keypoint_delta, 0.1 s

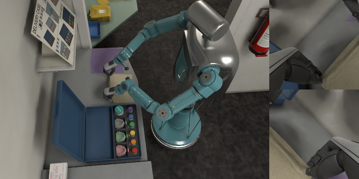R -130 1415 1028, -8 100 -1, -98 -8 -16, 0, tips 14 36 125, 21 50 126, 4 50 126. L -116 1415 836, -8 100 0, 100 8 -4, 0, tips 15 -40 126, 22 -52 126, 3 -50 126. Base. Camera 1454, 3 84 54, 100 -4 0

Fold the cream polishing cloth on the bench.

R502494501499499499499499499t501513496i499490496m500495497 L502494500500499500500499500t501483495i498511496m501503498 B500500500
